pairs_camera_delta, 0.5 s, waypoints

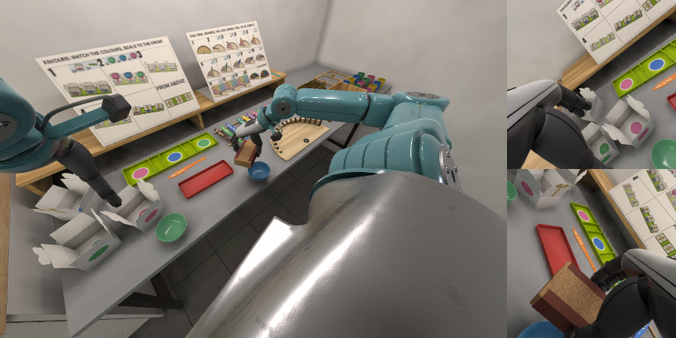R -22 -62 602, 0 65 76, -96 -22 19, 56, tips 16 10 125, 21 81 125, 4 81 125. L -270 23 294, 0 65 76, 80 46 -39, 96, tips 15 12 123, 21 -106 124, 4 -106 125. Base. Head -53 49. Camera 1357, 0 -65 -76

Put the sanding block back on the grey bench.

R: position x=-48 y=+86 z=-1 rotation rx=-0.2 ry=+9.5 rz=+11.7 grip=-15 thumb thumb_x=+1 thumb_y=+29 thumb_z=-5 index index_x=-1 index_y=-18 index_z=-3 middle middle_x=-1 middle_y=-10 middle_z=-2 | L: position x=+0 y=+0 z=+0
